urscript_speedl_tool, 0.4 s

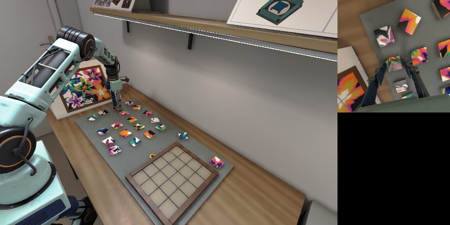R -308 561 891, -1 100 0, 66 0 -76, 58. Base. Camera 598, 3 56 83, 100 -6 0

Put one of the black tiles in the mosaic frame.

speedl(in_tool([0.000, 0.000, 0.000, 0.00, 0.00, 0.00]), a=5)
rq_move(182)
set_base([0.000, 0.000, 0.000])
